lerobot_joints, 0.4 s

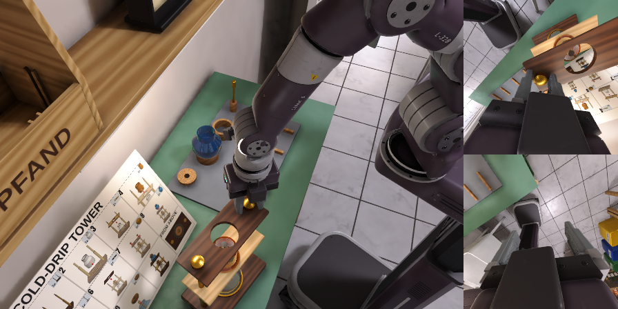R joints 11 9 22 124 0 25 -11, 336 -241 334, 0 0 -100, 0 -100 0, 94. L joints 51 12 35 107 -1 26 97, 263 438 298, -1 0 -100, 54 84 -1, 35. Torso joints 961. Base. Camera 35 754 959, 41 -46 -79, -74 -67 1
{"right_j1.pos": 10.8, "right_j2.pos": 9.1, "right_j3.pos": 22.0, "right_j4.pos": 124.5, "right_j5.pos": 0.0, "right_j6.pos": 24.5, "right_j7.pos": -10.9, "right_grip.pos": 100, "left_j1.pos": 50.7, "left_j2.pos": 12.3, "left_j3.pos": 35.1, "left_j4.pos": 107.1, "left_j5.pos": -0.8, "left_j6.pos": 25.8, "left_j7.pos": 97.4, "left_grip.pos": 37, "t1.pos": 961.1, "forward.pos": 0.0, "left.pos": 0.0, "turn_left.pos": 0.0}

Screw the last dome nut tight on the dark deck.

{"right_j1.pos": 10.8, "right_j2.pos": 9.1, "right_j3.pos": 22.0, "right_j4.pos": 124.4, "right_j5.pos": 0.0, "right_j6.pos": 24.6, "right_j7.pos": -10.9, "right_grip.pos": 100, "left_j1.pos": 51.1, "left_j2.pos": 12.2, "left_j3.pos": 35.1, "left_j4.pos": 107.2, "left_j5.pos": 0.4, "left_j6.pos": 25.8, "left_j7.pos": 146.4, "left_grip.pos": 37, "t1.pos": 961.1, "forward.pos": 0.0, "left.pos": 0.0, "turn_left.pos": 0.0}
